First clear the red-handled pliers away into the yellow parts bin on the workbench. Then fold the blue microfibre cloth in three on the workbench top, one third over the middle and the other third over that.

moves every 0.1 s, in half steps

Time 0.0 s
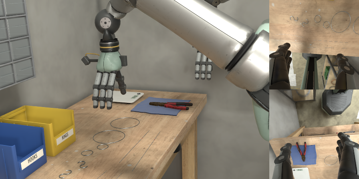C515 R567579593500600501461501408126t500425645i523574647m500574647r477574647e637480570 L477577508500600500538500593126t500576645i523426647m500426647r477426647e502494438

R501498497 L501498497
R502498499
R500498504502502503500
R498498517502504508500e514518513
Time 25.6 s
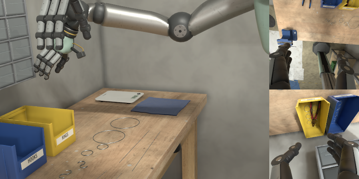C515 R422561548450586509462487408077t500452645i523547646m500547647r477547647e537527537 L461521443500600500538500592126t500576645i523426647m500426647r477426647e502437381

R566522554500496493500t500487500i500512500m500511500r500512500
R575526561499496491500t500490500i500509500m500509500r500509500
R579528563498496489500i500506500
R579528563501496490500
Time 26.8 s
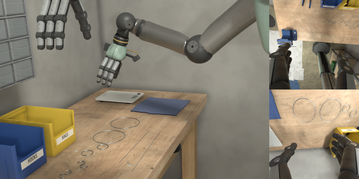C515 R472581589468594505470494405099t500441645i523558647m500558647r477558647e553547542 L461521443500600500538500592126t500576645i523426647m500426647r477426647e502437381

R579528563500496488500e519514509
R579526563500496488500
R580528565501496490500
R577528564499496491500e527510530
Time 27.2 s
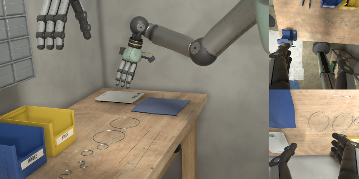C515 R488588603475597504472496404099t500441645i523558647m500558647r477558647e557550544 L461521443500600500538500592126t500576645i523426647m500426647r477426647e502437381

R580530565499496491500
R579528563501496490500
R577528564501496490500
R577528564501496490500
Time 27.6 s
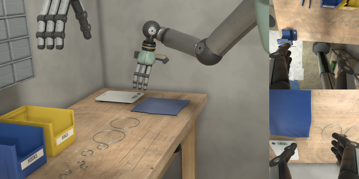C515 R505595618481598503475498403099t500441645i523558647m500558647r477558647e563552551 L461521443500600500538500592126t500576645i523426647m500426647r477426647e502437381

R579528563501498490500
R579528563501498490500
R578528561501496490500
R576532558500496488500
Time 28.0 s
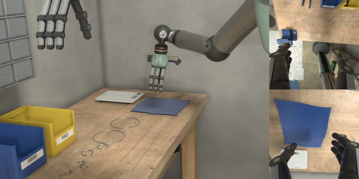C515 R522602632489599503478500402099t500441645i523558647m500558647r477558647e573551562 L461521443500600500538500592126t500576645i523426647m500426647r477426647e502437381

R571540554498496489500
R555550539498496489500
R534558519498498489500
R521554504498500492500
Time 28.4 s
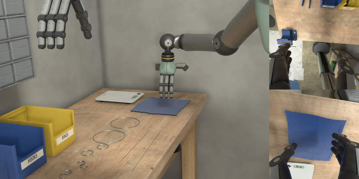C515 R532614639498600500480500402099t500441645i523558647m500558647r477558647e583548573 L461521443500600500538500592126t500576645i523426647m500426647r477426647e502437381

R512542497499500494500
R504524495
hold
R501498497 L502498496
hold
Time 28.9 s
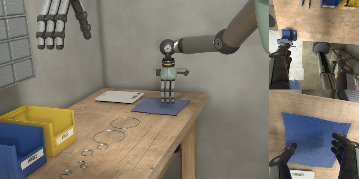C515 R533619639500600500480500402099t500441645i523558647m500558647r477558647e585547574 L461521443500600500538500592126t500576645i523426647m500426647r477426647e502437381

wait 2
R500496496
R498496492
R499496491
hold
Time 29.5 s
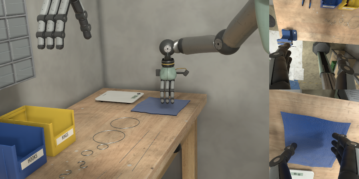C515 R533618638499600500480500402099t500441645i523558647m500558647r477558647e585547574 L461521443500600500538500592126t500576645i523426647m500426647r477426647e502437381

hold
hold
R501500497500504500500
R501504497500508500500
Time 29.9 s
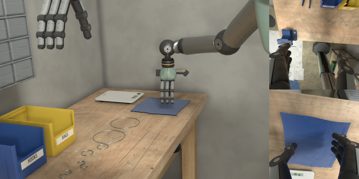C515 R533619638500600500478500402099t500441645i523558647m500558647r477558647e585548574 L461521443500600500538500592126t500576645i523426647m500426647r477426647e502437381

R501508497500508500500
R501510497
R501508497
R499508498
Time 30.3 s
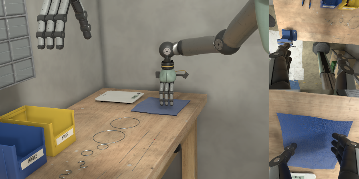C515 R532621638500600500475500403099t500441645i523558647m500558647r477558647e585547574 L461521443500600500538500592126t500576645i523426647m500426647r477426647e502437381

R498508497
R501508497
R502508496
R502508496
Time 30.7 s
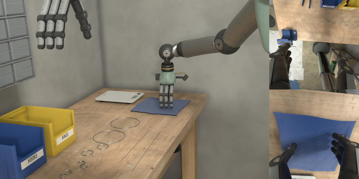C515 R532624638500600500475500403099t500441645i523558647m500558647r477558647e585547574 L461521443500600500538500592126t500576645i523426647m500426647r477426647e502437381

R502508496
R501508497
R501508497
R501508497
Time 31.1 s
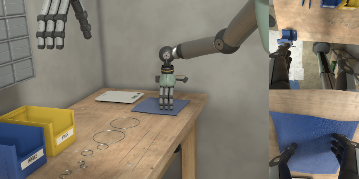C515 R532627638500600500475499403099t500441645i523558647m500558647r477558647e585547575 L461521443500600500538500592126t500576645i523426647m500426647r477426647e502437381

R503508498
R503508498
R502496496
Rt500499500
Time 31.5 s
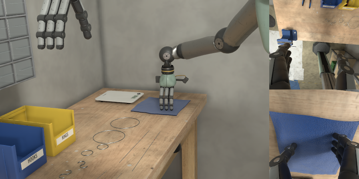C515 R532627638499600499475499403100t500441645i523559646m500558647r477558647e585546575 L461521443500600500538500592126t500576645i523426647m500426647r477426647e502437381

Ri500499500
hold
hold
Rm500499500
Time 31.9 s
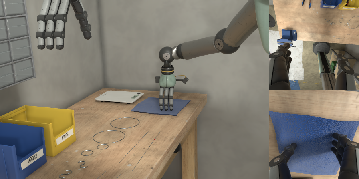C515 R532627638500600499475499403101t500440645i523558646m500558647r477558647e585547575 L461521443500600500538500592126t500576645i523426647m500426647r477426647e502437381

R510498494
R525500488
R540502481500498500500
R547500477
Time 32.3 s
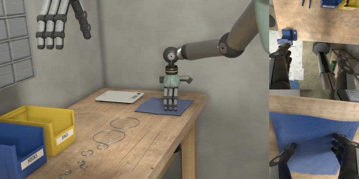C515 R538627636499600500476500403100t500440645i523558646m500558647r477558647e589550573 L461521443500600500538500592126t500576645i523426647m500426647r477426647e502437381

R550500475500496500500
R553502476
R553502476
R551502477499498498500
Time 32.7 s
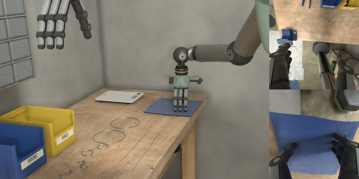C515 R549627632499600500478500403100t500440645i523558646m500558647r477558647e595557567 L461521443500600500538500592126t500576645i523426647m500426647r477426647e502437381

R551502477499496498500t500500501i500500501
R551502477
R548502479
R540502481499498498500t500501500r500500499
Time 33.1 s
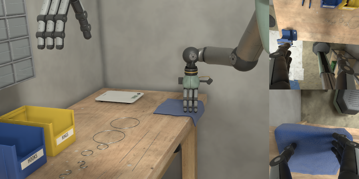C515 R559627628499600500479500402101t500440645i523558647m500558647r477558647e597562562 L461521443500600500538500592126t500576645i523426647m500426647r477426647e502437381

R527502487m500501500
hold
Ri500500499
R502502496
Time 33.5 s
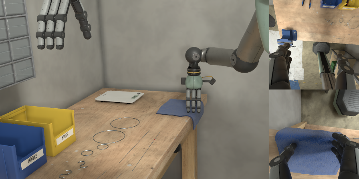C515 R561627627500600500480500402101t500440645i523558647m500558647r477558646e597563560 L461521443500600500538500592126t500576645i523426647m500426647r477426647e502437381

hold
R504500495500500500500t500501500r500500501
hold
R502502496
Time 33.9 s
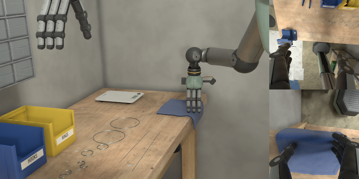C515 R561627627499600500480500402101t500440645i523558646m500558647r477558646e597563560 L461521443500600500538500592126t500576645i523426647m500426647r477426647e502437381

Rt500501500
Rm500499500
hold
hold
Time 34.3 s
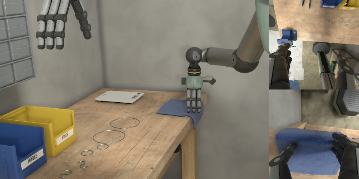C515 R561627627499600500480500402100t500440645i523558646m500558646r477558646e597563560 L461521443500600500538500592126t500576645i523426647m500426647r477426647e502437381

R506500494r500499500
R509496492501500502500
R512478493503500510500
R517466493508500518500
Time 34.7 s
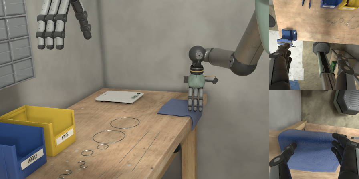C515 R563625626494600501480500402100t500441645i523558646m500558646r477558646e594564556 L461521443500600500538500592126t500576645i523426647m500426647r477426647e502437381

R524474486512502528500
R531490482512502532500t500499500
R537500483513502534500
R538506485513504534500
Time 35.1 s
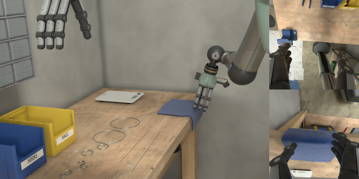C515 R569623623470595511477504403100t500440645i523558646m500558646r477558646e590569543 L461521443500600500538500592126t500576645i523426647m500426647r477426647e502437381

R538510485513504534500
R536514486513504534500
R531524486515504533500
R527536487515502533500
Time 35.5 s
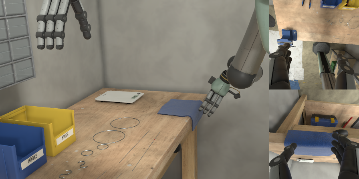C515 R575628621448582522473508404100t500440645i523558646m500558646r477558646e587571536 L461521443500600500538500592126t500576645i523426647m500426647r477426647e502437382

R523554489513500534500
R517568493514500536500
R515574494515500533500
R511574496515500533500
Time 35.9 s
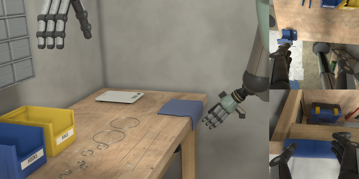C515 R578642619428563529471511405100t500440645i523558646m500558646r477558646e600574534 L461521443500600500538500592126t500576645i523426647m500426647r477426647e502437381

R497572499514502531500
R481566507512502528500
R458548515508500521500
R448526521504500511500
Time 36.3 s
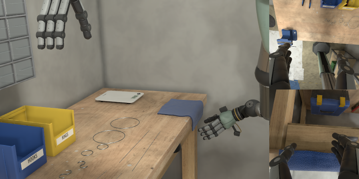C515 R571654622418546534468512406100t500440645i523558646m500558646r477558646e614572544 L461521443500600500538500592126t500576645i523426647m500426647r477426647e502437382

R460498514503500505500
R484478505
R506462494
R517454490498500497500
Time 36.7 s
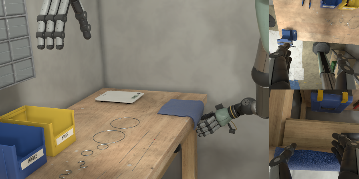C515 R569649623418545534468513406100t500440645i523558646m500558646r477558646e611572543 L461521443500600500538500592126t500576645i523426647m500426647r477426647e502437382

R519452489498500497500
R517452490498500497500
R511452496496500493500
R503450498496500489500
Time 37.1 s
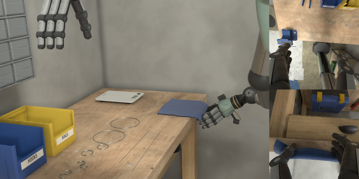C515 R572638622420551533469512406100t500440645i523558646m500558646r477558646e606574536 L461521443500600500538500592126t500576645i523426647m500426647r477426647e502437382

R496448500494500485500
R488448503493500483500
R483450507492500479500
R477454509490498476500
